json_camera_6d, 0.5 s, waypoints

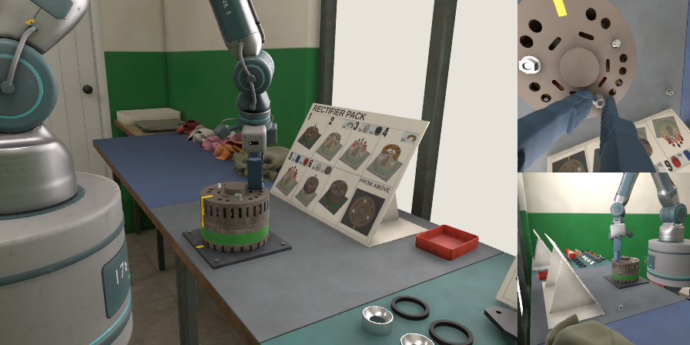R -6 18 918, 1 86 51, 3 -51 86, 17. Camera 399, 0 -96 -27
{"arm": {"position": [-0.006, 0.018, 0.918], "rotation": [-0.999, -0.007, 0.034, 0.033, -0.514, 0.857], "gripper": 0.017}}

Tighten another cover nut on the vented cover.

{"arm": {"position": [-0.011, 0.017, 0.921], "rotation": [-0.896, 0.117, -0.428, -0.428, -0.485, 0.763], "gripper": 0.017}}
